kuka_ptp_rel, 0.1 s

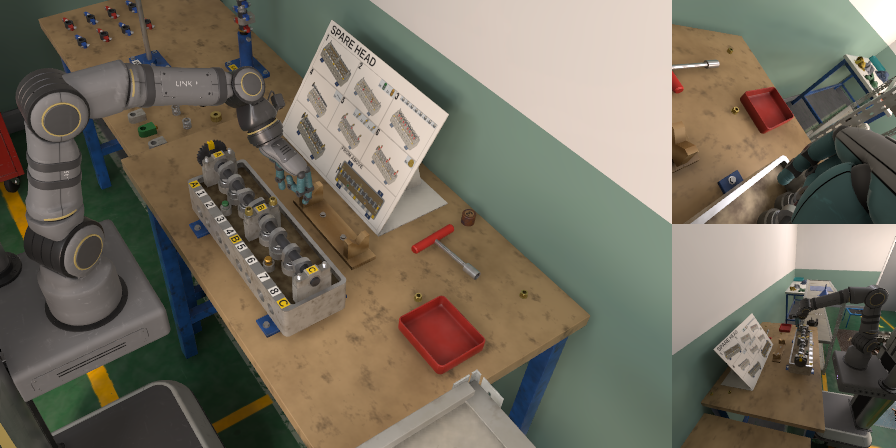R joints -29 4 -30 106 -37 64 88, 455 -98 202, -1 1 -100, 27 -96 -1, 30, tips 13 10 105, 13 68 106, 5 36 63. Torso joints 485. Base. Camera -20 -934 1101, 39 58 -72, 84 -55 2

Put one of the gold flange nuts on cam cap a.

PTP_REL {A1 0.65, A2 1.97, A3 -1.42, A4 -0.62, A5 2.15, A6 -4.47, A7 -5.37}
GRIP(29.4)
